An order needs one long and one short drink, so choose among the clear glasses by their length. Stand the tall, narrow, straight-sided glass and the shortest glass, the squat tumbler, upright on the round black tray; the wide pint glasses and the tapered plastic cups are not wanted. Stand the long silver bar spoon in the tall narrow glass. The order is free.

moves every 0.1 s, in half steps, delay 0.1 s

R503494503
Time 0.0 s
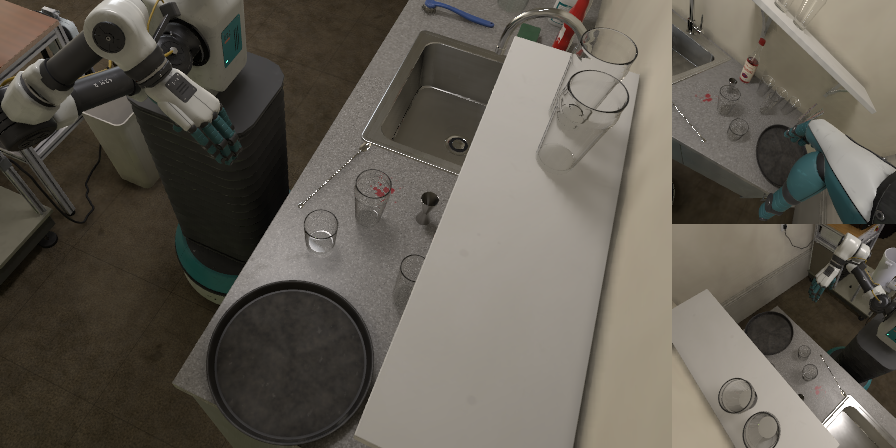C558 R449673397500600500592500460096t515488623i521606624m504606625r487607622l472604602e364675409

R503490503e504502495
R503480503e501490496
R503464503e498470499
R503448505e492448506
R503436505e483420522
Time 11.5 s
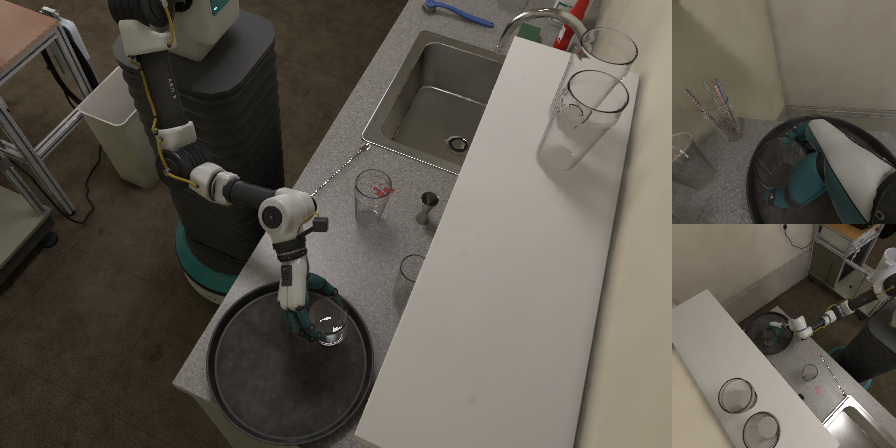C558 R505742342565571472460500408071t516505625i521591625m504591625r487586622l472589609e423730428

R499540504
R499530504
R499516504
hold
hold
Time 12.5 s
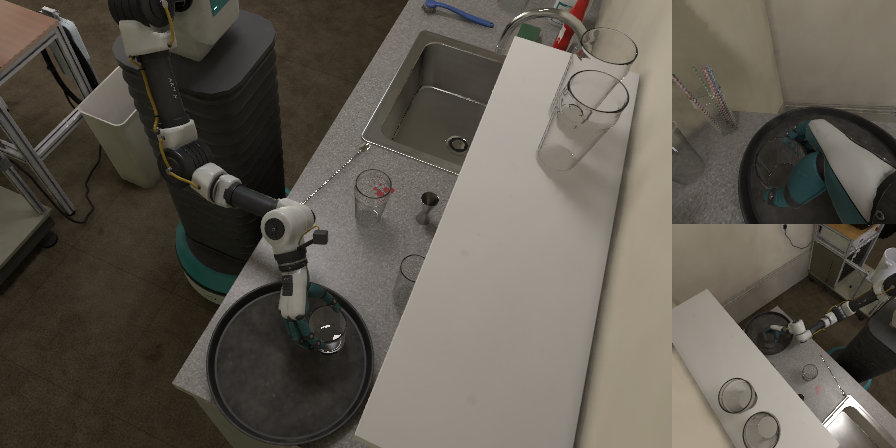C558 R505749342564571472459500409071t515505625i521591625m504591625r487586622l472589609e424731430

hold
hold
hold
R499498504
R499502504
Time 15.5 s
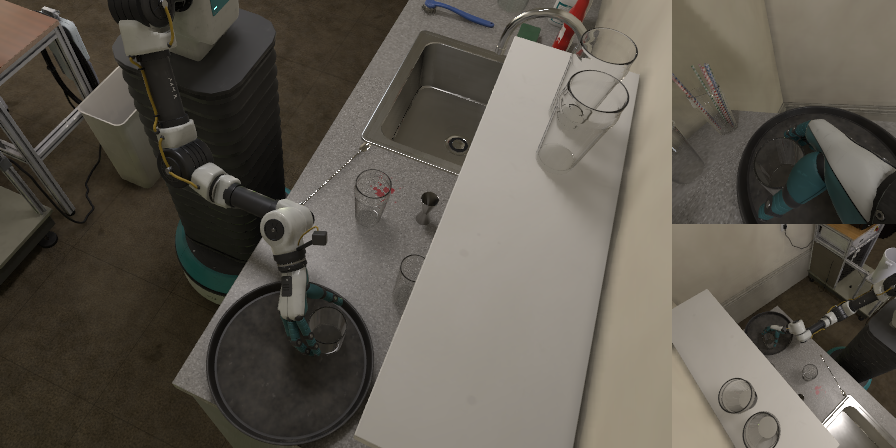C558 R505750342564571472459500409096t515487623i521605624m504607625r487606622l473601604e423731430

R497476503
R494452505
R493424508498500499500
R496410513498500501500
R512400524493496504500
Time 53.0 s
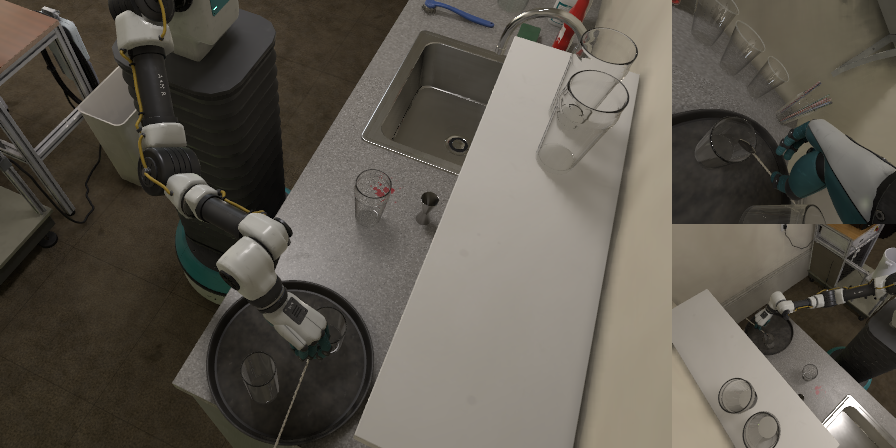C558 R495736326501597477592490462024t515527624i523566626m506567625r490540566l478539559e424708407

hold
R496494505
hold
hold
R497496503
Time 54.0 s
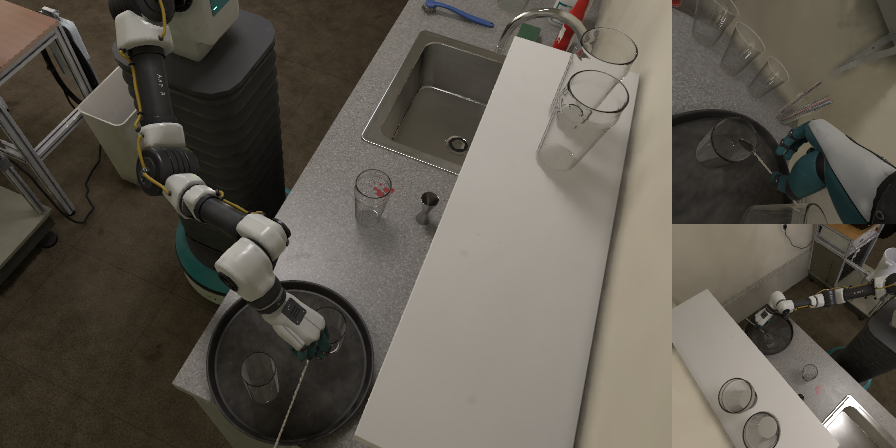C558 R495737326504598481592489461025t515527624i523566626m506567625r490540566l478539559e423707406

R498526491523498486500
R500528494516498488500
R502528499509498492500
R503526503
R501524502
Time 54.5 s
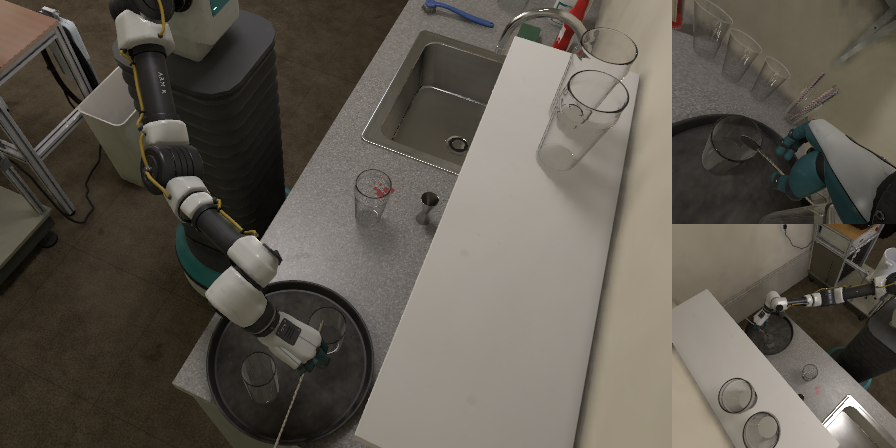C558 R496745325512599494591487461025t515527624i523566626m506567625r490540566l478539559e427704405

R501518502
R499512504
R499504504
hold
hold
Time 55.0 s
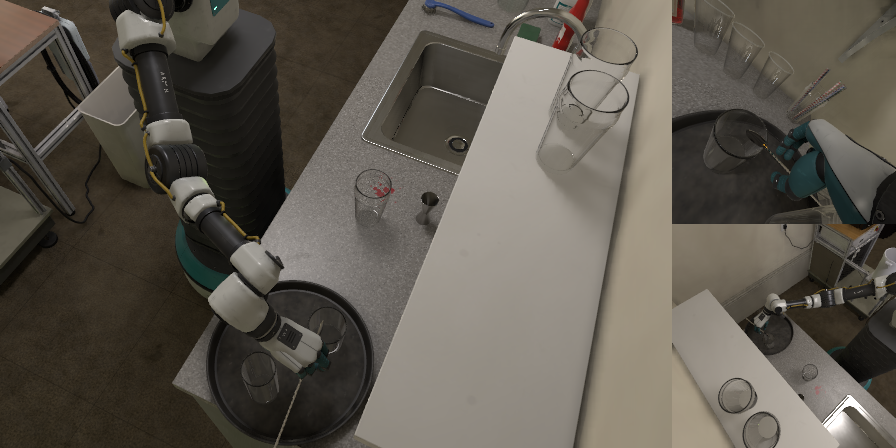C558 R496749324512599494591487461025t515527624i523566626m506567625r490540566l478539559e428704405

Rt500505500i500494499m500496500
hold
Ri500494500m500496500
Rt500504500i500496500m500495500
Rt500504500i500496500
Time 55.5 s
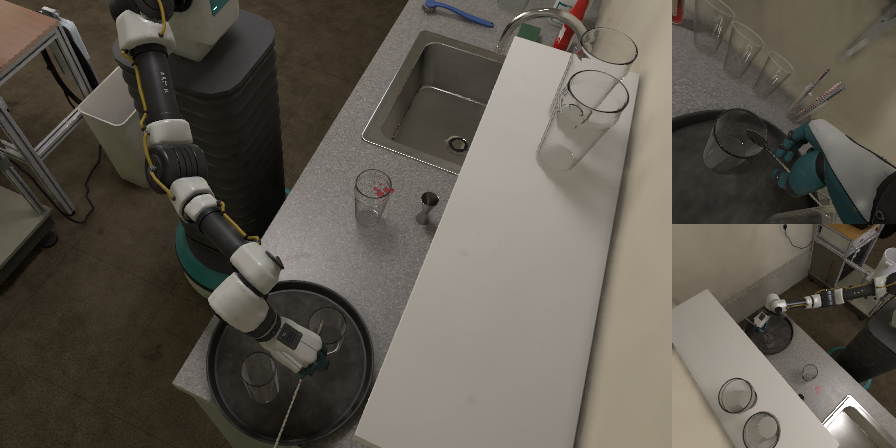C558 R496749324512599494591487461013t515532624i523560625m506562625r490540566l478539559e428704405

Ri500495500m500495500
Rt500504500i500495500m500495500
Rt500504500i500495500m500495500
Rt500504500i500495500m500495500
Rt500504500i500497500m500495500
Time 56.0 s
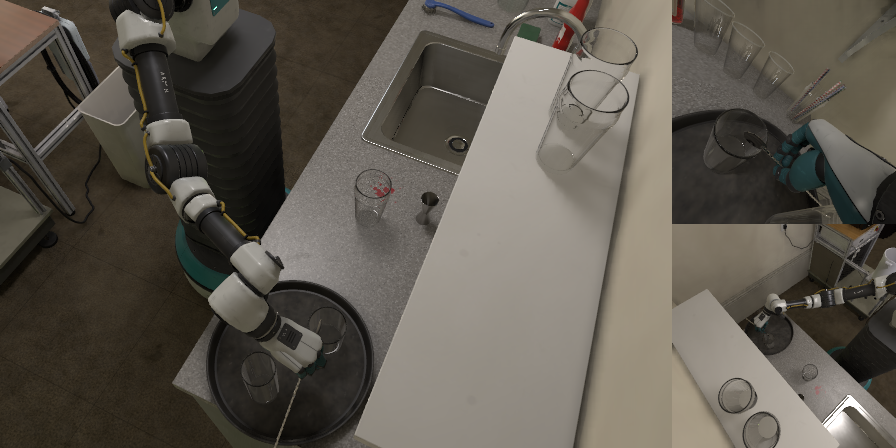C558 R496749324512599494591487461002t515537625i524554626m506554625r490540566l478539559e428704405

Rt500503499i499498499m500499499r500500499
R499496504t501507497i499496498m500498498r500500498l501500498
Rt501512495i498495497m499497497r500500497
Rt501511496r500500497l501500497
Ri499494498m499496498r500500497
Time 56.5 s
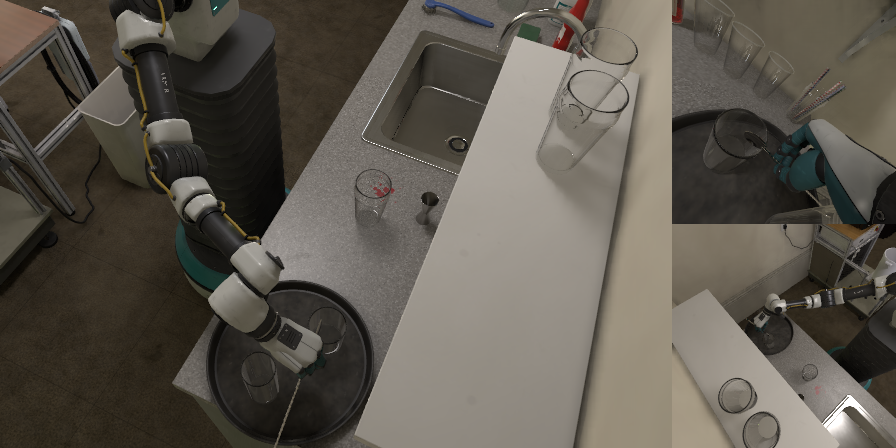C558 R496749324511599494591487461000t515539624i523553625m506554624r490540564l479539557e429704405

Ri499493498r500500497l501500498
Rr500500497l500500498
hold
Rr500500497l500500498
hold
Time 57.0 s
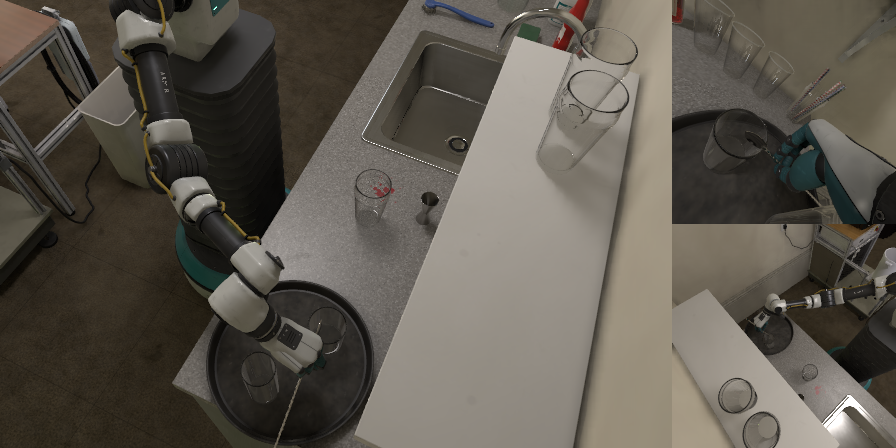C558 R496749324512599494591487461000t515539624i524553626m506553624r490540560l479539554e428704405

R498486506t501511496i498493497m500495498r500501497l500501498
R499470510502500499500l500501498
R500458523504494499500
R499452539506486500500r500501499l500501499
R494460557508478500500
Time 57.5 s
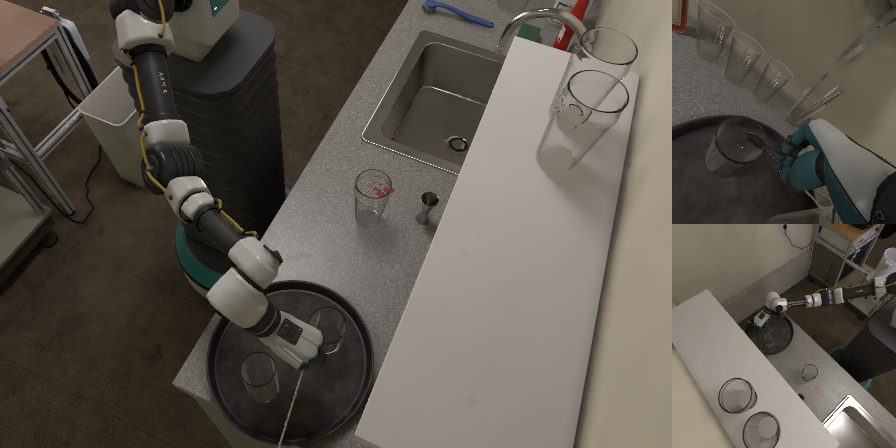C558 R496743328512599496593488464000t515539624i523552625m506553625r490541557l478541552e425704404

R491468566508474500500
R486482571508472500500t502511496r499502499
R482492576508472502500
R477500579505474504500
R475502580505476506500
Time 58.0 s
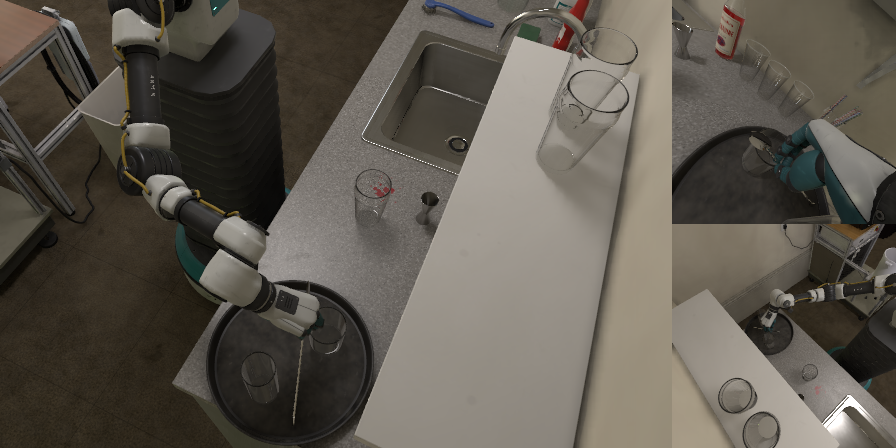C558 R493740344510599504598491484000t515539623i523552625m506552624r490543556l478541551e412706404

R473506578503480505500
R478510577498482506500i498493497m500497499
R483518578493488504500
R489524580488494505500
R492528579486498504500
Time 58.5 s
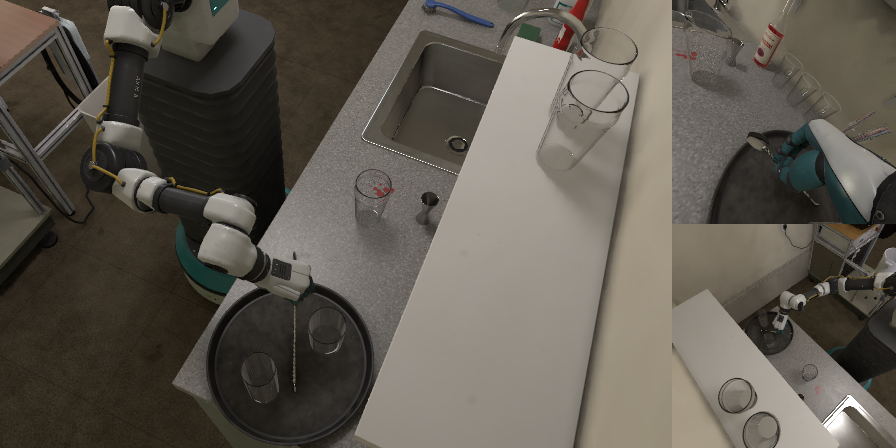C558 R487743361505600501600495496000t515539623i523552625m506552624r490543556l478541551e395705405

R494528579484498504500
R494528579482498503500
R494530579482500503500
R492532577480502505500
R491534574476506505500
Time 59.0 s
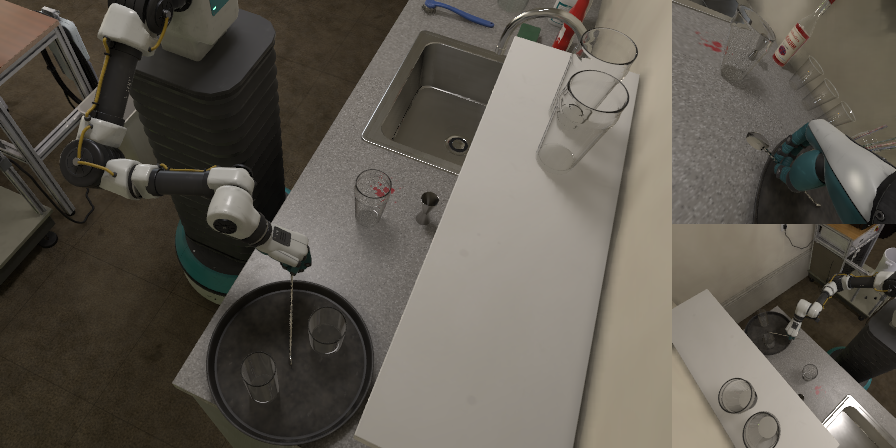C558 R485751379503599486600497497000t515539623i523552625m506552624r490543556l478541551e385711412

R489534572473508507500
R490534570473508507500
R490530562474508505500
R494530550476506505500
R496528541478506504500
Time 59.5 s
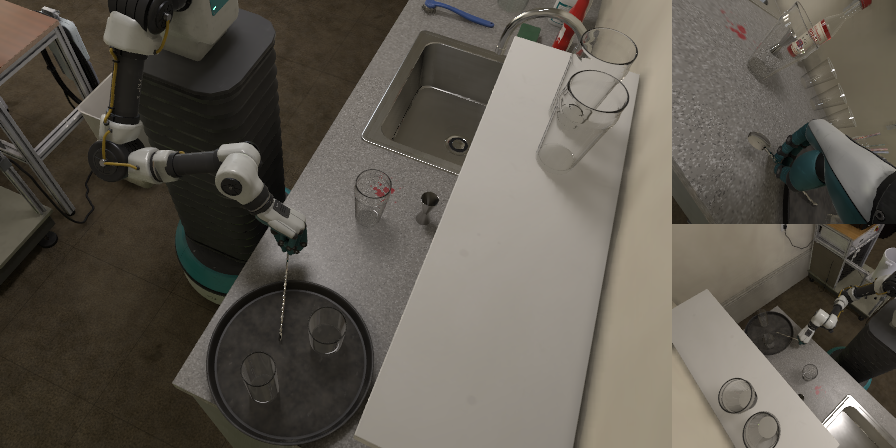C558 R482759393498594465600499491000t515539623i523552625m506552624r490543556l478541551e387733437

R501526532482504503500
R502524523484504504500
R501520517489502503500
R502514513491502502500
R502506507496500501500
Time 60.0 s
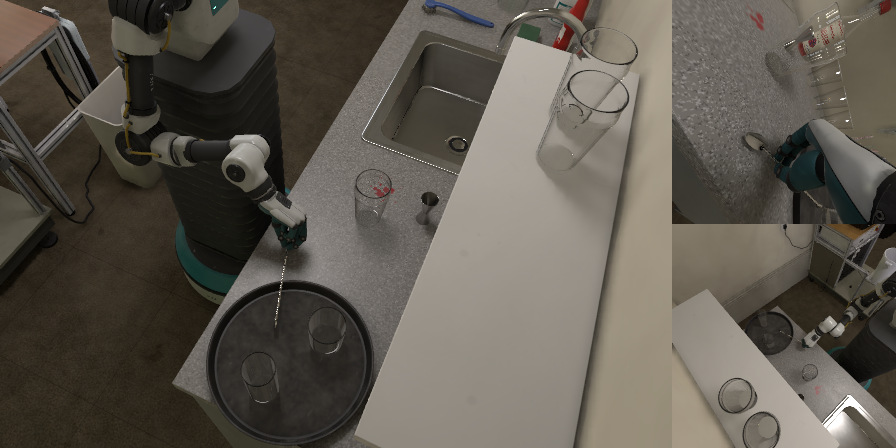C558 R482764398495589454599500488000t515539624i523552625m506552624r490543556l478541551e392741455

Ri499492497m500498500
hold
hold
hold
hold
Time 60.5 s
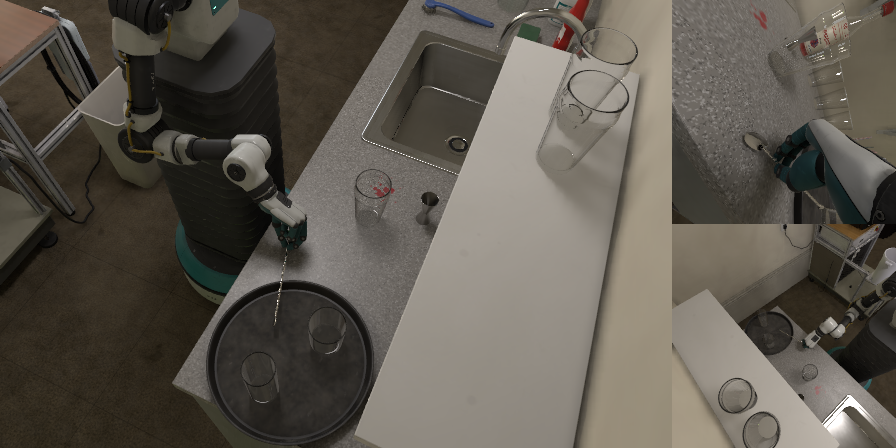C558 R482765398495588454599500489000t515539624i524552625m506552624r490543556l478541551e393742456

R504500499
hold
hold
hold
R502500501
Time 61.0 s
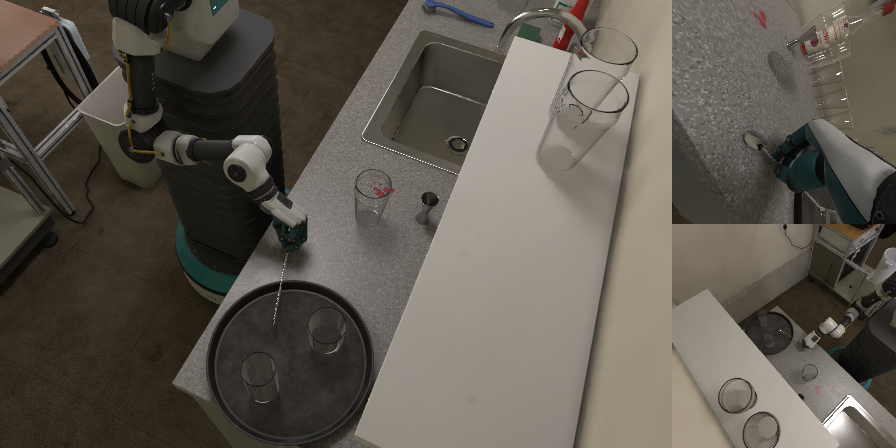C558 R482765398495588454599500489000t515539624i524552625m506552624r490543556l478541551e393742456

R501502502t501508497i498493497m500499499
Rt500503499i499498499m500499500
R501500502t500499500i500501500m500501500
Rt500497500i500503500m500504501
Rt500495500i500505500m500506500
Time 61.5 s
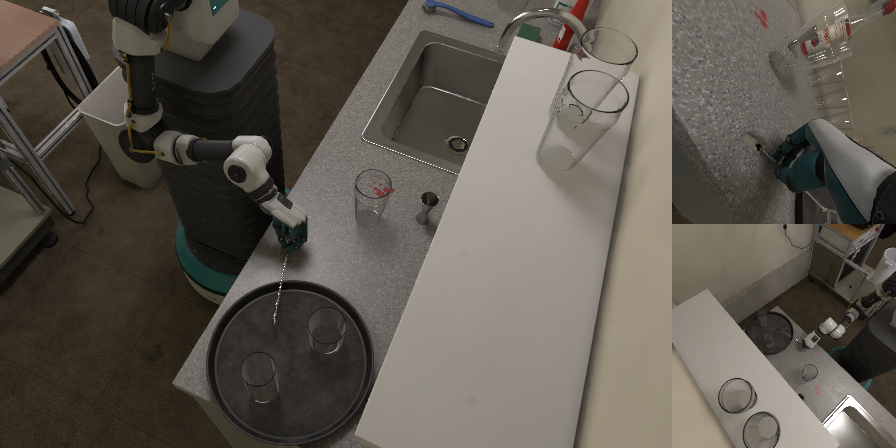C558 R482765398495588454599500489001t515537624i524554626m506553624r490543556l478541551e393742456

Rt500488500i502516500m500514500r500498504l500499502
Rt500491501i500512500m500511501r500499504l501498505
Rt500495501i499507500r500498507l500499504
hold
Rr500500503l500500502
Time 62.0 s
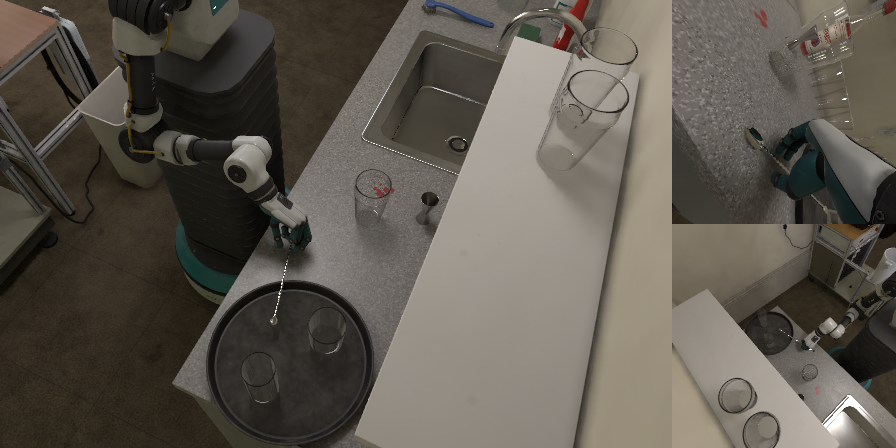C558 R482765398495589454599500489024t515527625i524567626m506566625r490540563l478540556e393742456

R501494502r500500502
R503480505r500500502
R503462505502500501500r500500502l501500502
R501446490511500499500r500500502
R497440468520500497500
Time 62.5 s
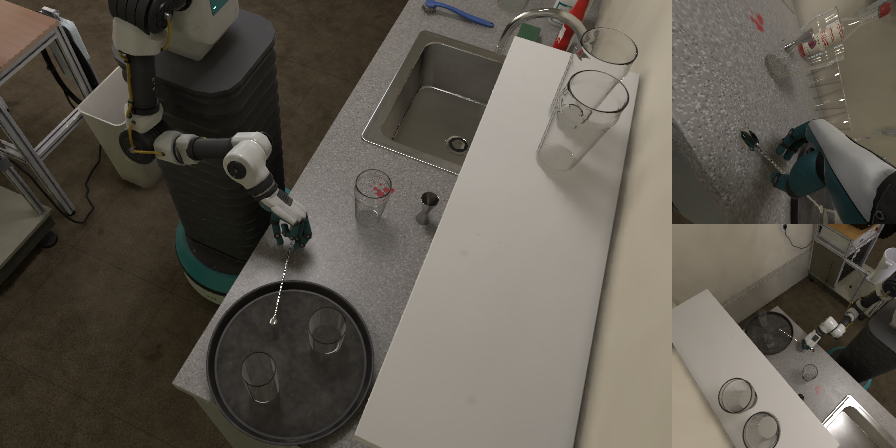C558 R482760398495590456599500489024t515528625i524567626m506566625r490541566l479540558e393741452

R493452446526500495500l500500501
R491470437530498496500
R489480430534498497500
R490480426537498496500
R491478422537500496500
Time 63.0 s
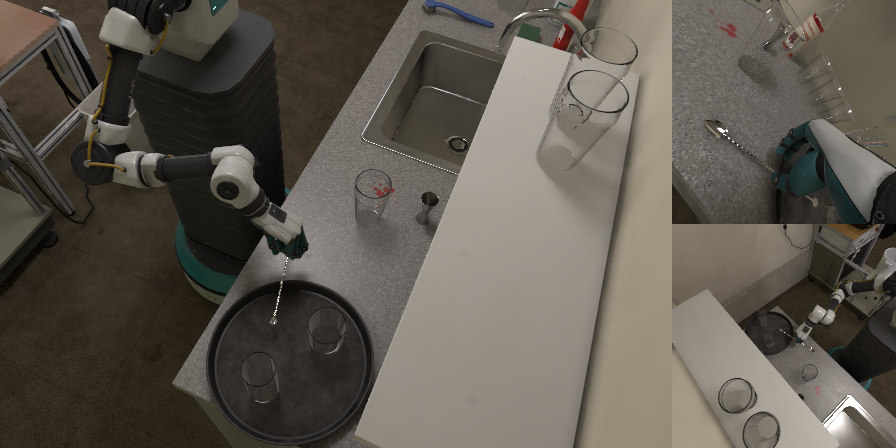C558 R480753383497598479599501490024t515528625i524567626m506566625r490541566l478539559e381714415

R491480424535502496500
R493484431529502494500
R495490440522500496500
R494496450516500496500
R497500462
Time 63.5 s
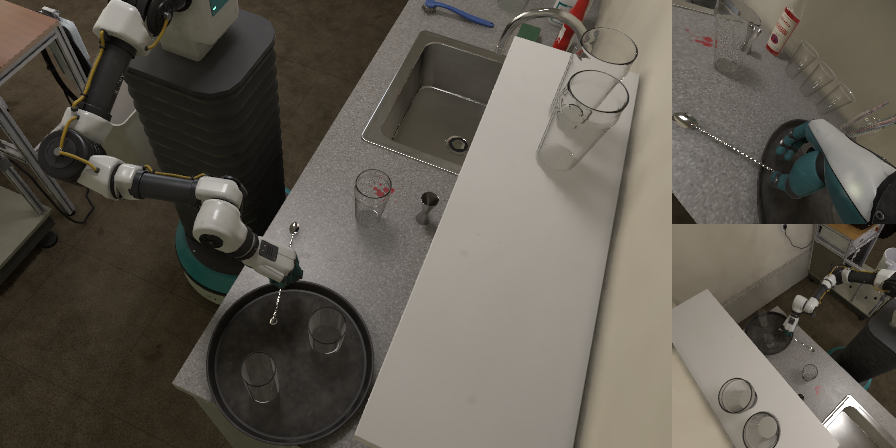C558 R479750368500600501599500490024t515528625i524567626m506566625r490541566l478539559e383698404

R497504474502500499500
R499502489
hold
hold
hold
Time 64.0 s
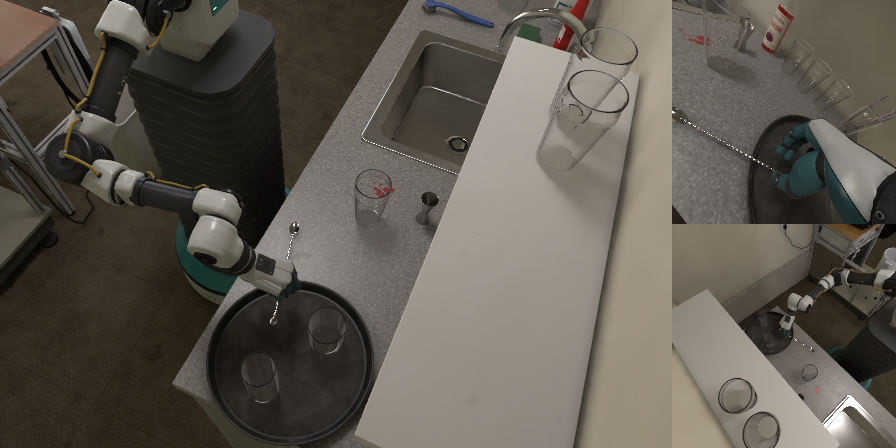C558 R478751365500600502599500490024t515528625i524567626m506566625r490541566l478539559e384699404

hold
hold
hold
R499496502
hold
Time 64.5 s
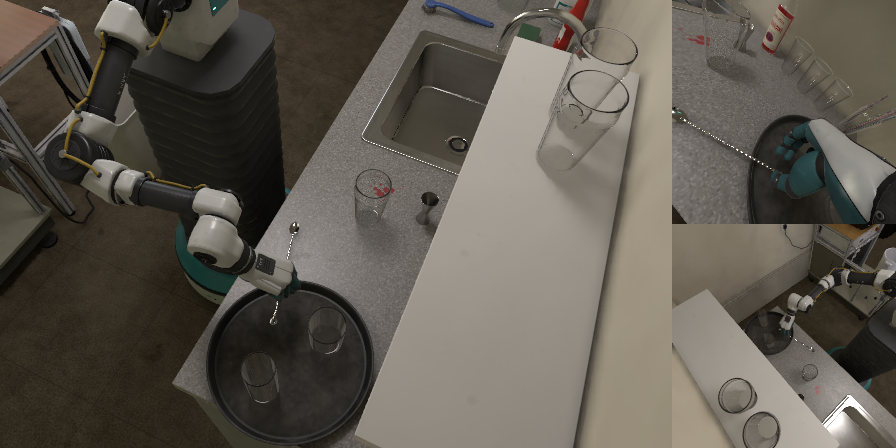C558 R478751364500600502599500490024t515528625i524567626m506566625r490541566l478539559e384699404

hold
hold
R502510509494500500500
R504524514489500503500
R506534516487500502500
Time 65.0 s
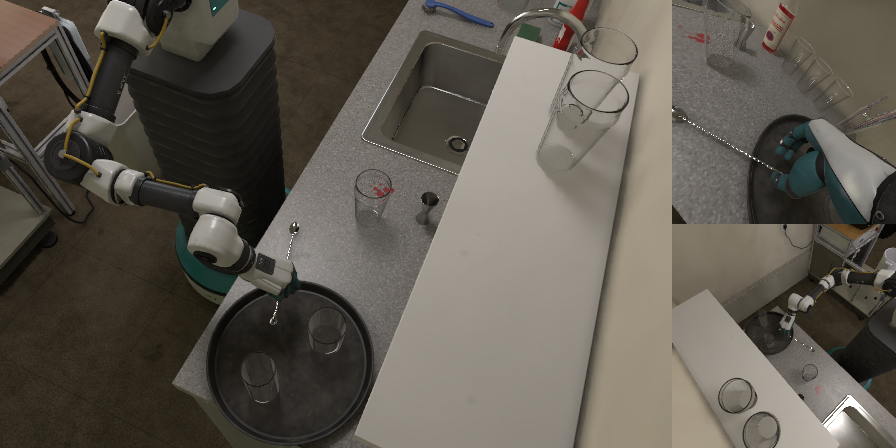C558 R478753365500600499599500490024t515528625i524567626m506566625r490541566l478539559e384701405

R506534514487500500500
R502532509
R501528504496500501500
R500522500
R502516501
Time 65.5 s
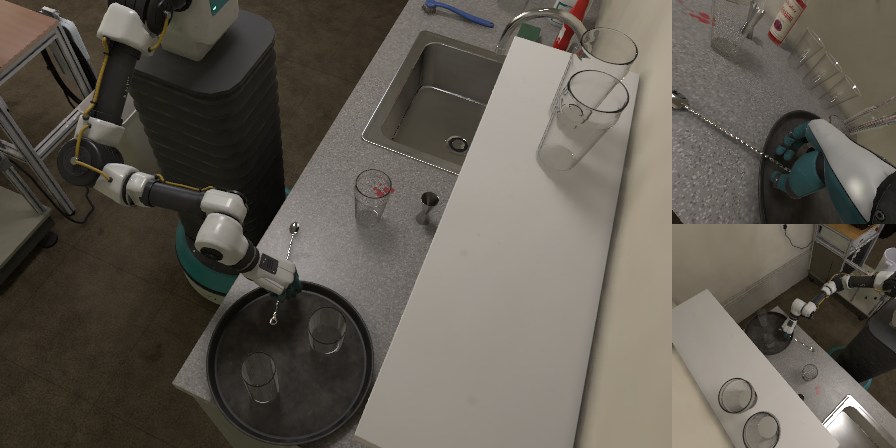C558 R479761366499600493599500490024t515528625i524567626m506566625r490541566l478539559e385710410

R501508502
hold
hold
Rt500506500i500494500m500495500
hold
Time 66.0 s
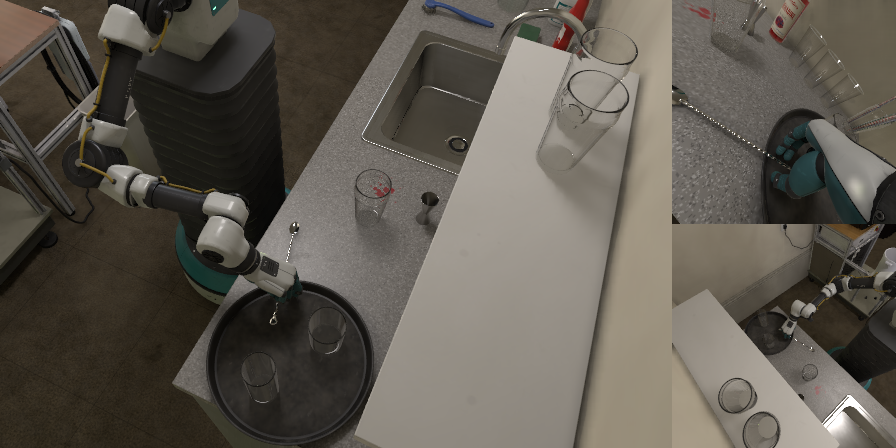C558 R479762366499600493599500490022t515529625i524565626m506565626r490541566l478539559e386711411

Rt500506500i500494500m500495500
Rt500506500i500494500m500495500
Rt500506500i500494500m500495500
Rt500506500i500494500m500494500
Rt500506500i500494500m500494500
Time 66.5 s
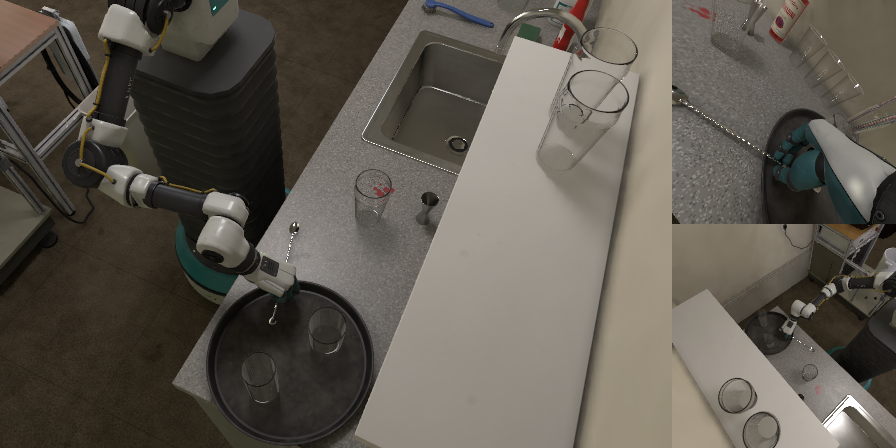C558 R479762366499600493599500490003t515538625i524556626m506557626r490541566l478539559e386711411

Rt500502499i500498499m500494499
Rt500506498i499496499m500499499
Rt501511496i498495498m500498498r500500498l501500499
Rt502516494i498493497m500496497r500500497l501500497
Ri498492497m500494497
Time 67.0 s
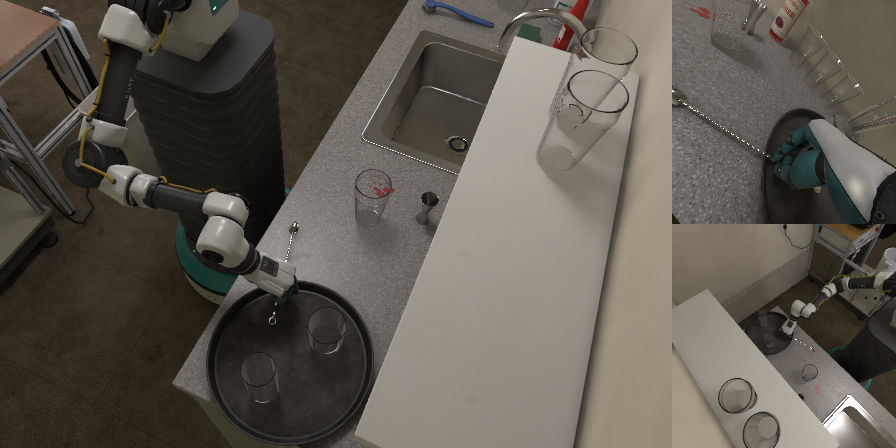C558 R479762366499600493599500490000t515540624i524554626m506555626r490541565l479540558e386711411

Rt502514495r500500497l501500497
Rr500500497
Rl500500498
Rr500500497l500500498
hold
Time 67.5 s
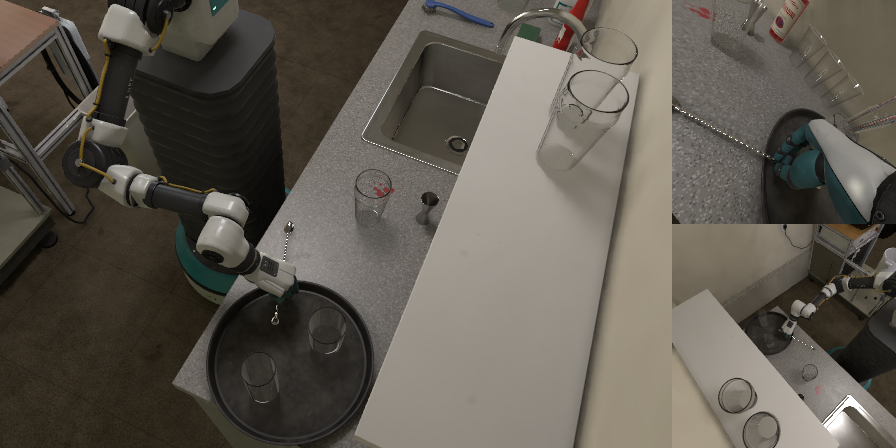C558 R479762366499600493599500490000t515541624i524554626m507555626r490540561l479540554e386711411

Rr500501497l500501498
R501490502496500501500t502514495m499492496r500501497l500501498
R501474504489500501500t502515495i498492497
R501456504480500503500r500501498l500501499
R501440504472500504500l500501499
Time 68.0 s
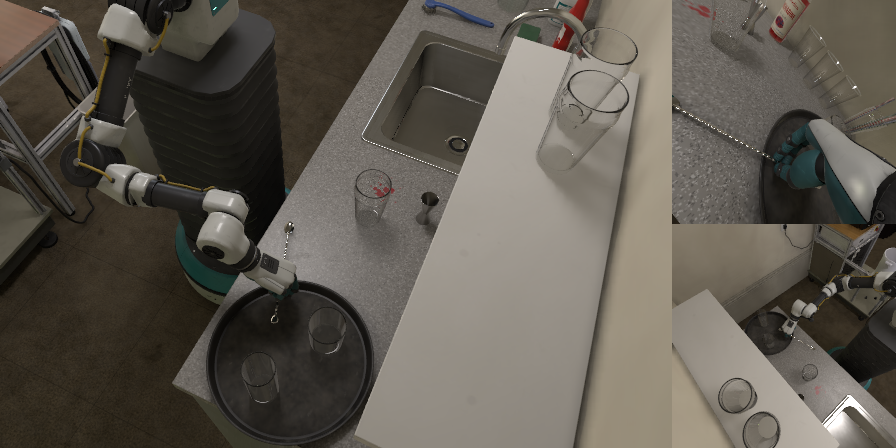C558 R479759366499599487599500489000t515540624i523554626m506555625r490541557l478541552e384709410

R503434505465500504500r500501499
R503430505461500505500
R501432504461500505500
R501432502461502505500
R502434499461502505500
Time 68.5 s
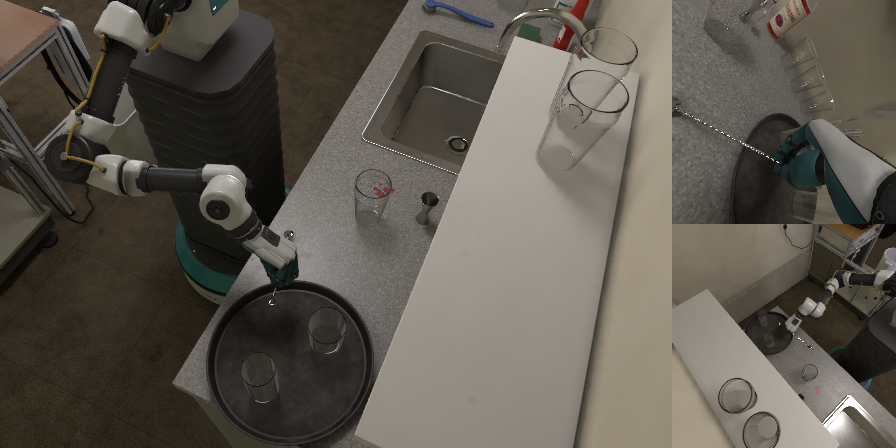C558 R478743366495591458599500489000t515541625i523554626m506555625r490542556l478542551e380704409

R502436494461502505500
R502436492461502505500
R500438492460504507500
R502438492460504507500
R501438490460502507500
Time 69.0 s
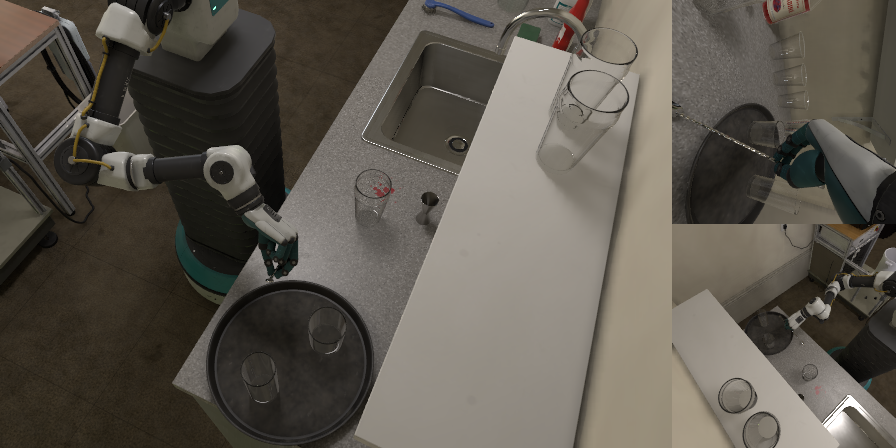C558 R478728362491572432599500487000t515541625i523554626m506555625r490542556l478542551e384712413

R501436490460498507500
R501438490460496507500
R501438490460494507500
R503438490462492508500
R501436488462492508500
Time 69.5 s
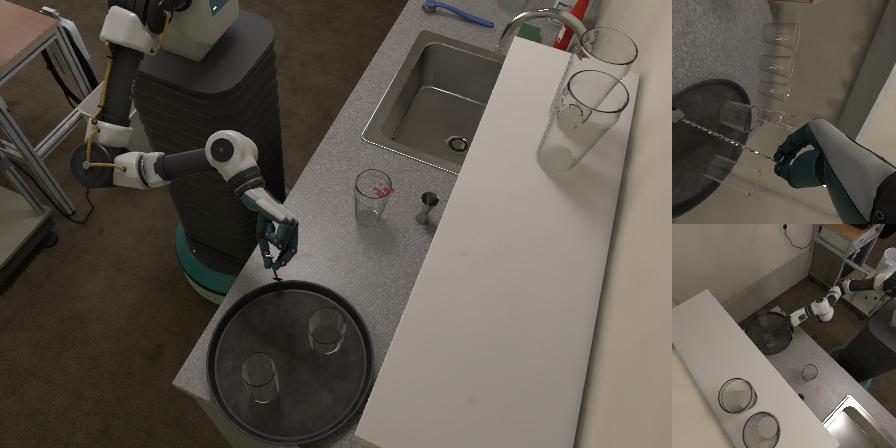C558 R478713359491547412599501490000t515541625i523554626m506554625r490542556l478542551e386715414

R501436488462494508500
R503432484460496507500
R503426482460498507500
R503420474463502504500
R504416466466506501500
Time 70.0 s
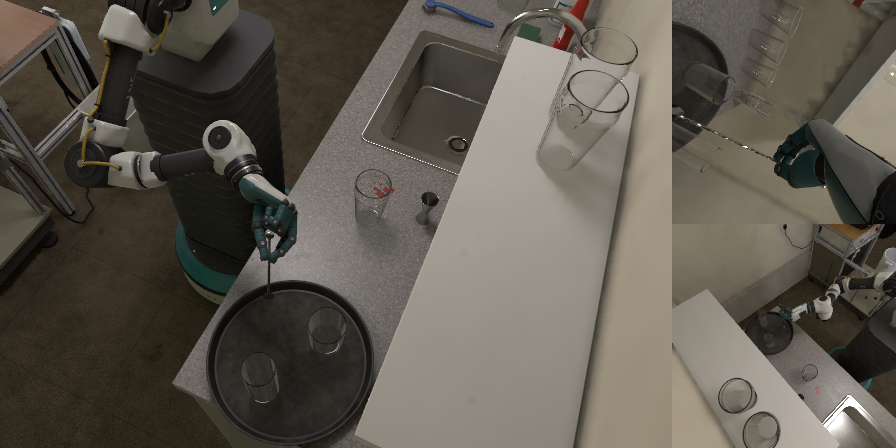C558 R478695354492517402600503492000t515541625i523554626m506555625r490542556l478542551e386712411

R501418452476510497500
R500420442485514496500
R499428433493514496500
R497434426497514497500
R492442421500512500500
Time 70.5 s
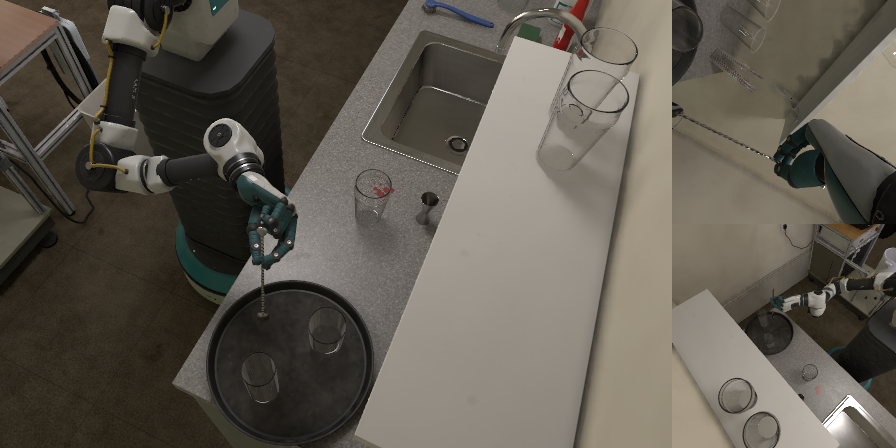C558 R477677339482506402598499482000t515541625i523554626m506555625r490542556l478542551e395709407

R490450420502510501500
R486464425502508501500
R487478432504506499500
R486490440504506499500
R488498447507504498500
